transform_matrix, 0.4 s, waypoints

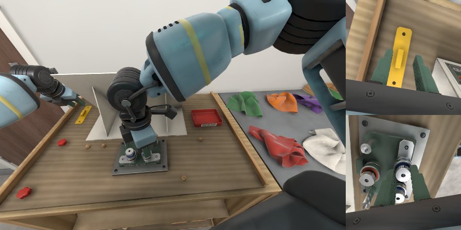R 435 -20 956, 0 0 -100, -99 -16 0, 23. L 796 238 942, 49 -10 -87, -21 -98 0, 34. Base. Camera 203 -28 1289, 71 -25 -66, -33 -94 0
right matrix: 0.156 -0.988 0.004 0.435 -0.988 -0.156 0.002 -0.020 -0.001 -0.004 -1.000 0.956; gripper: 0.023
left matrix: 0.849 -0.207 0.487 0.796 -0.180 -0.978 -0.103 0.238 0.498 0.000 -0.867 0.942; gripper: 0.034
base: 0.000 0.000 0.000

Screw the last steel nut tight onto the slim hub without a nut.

right matrix: 0.159 -0.987 0.003 0.435 -0.987 -0.159 0.001 -0.020 -0.001 -0.003 -1.000 0.955; gripper: 0.034
base: 0.000 0.000 0.001
